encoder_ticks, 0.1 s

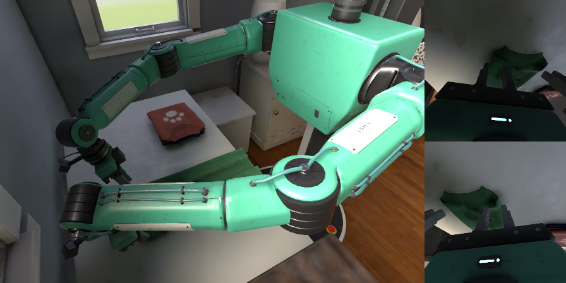R joints 83 14 -90 51 105 -94 41, 703 -82 57, -32 17 -93, -8 -99 -15, 29. L joints 86 10 -98 45 111 -93 33, 716 81 57, -33 -15 -93, 1 -99 15, 29. Torso joints 534. Base. Camera 711 434 628, -37 -64 -67, -87 50 0
2996,2206,1028,2633,3240,982,2511,29,3032,2166,936,2557,3317,992,2420,29,534,0,0,2048

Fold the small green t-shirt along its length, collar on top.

2994,2207,1028,2635,3238,985,2512,29,3029,2166,936,2559,3315,995,2421,29,535,0,0,2048
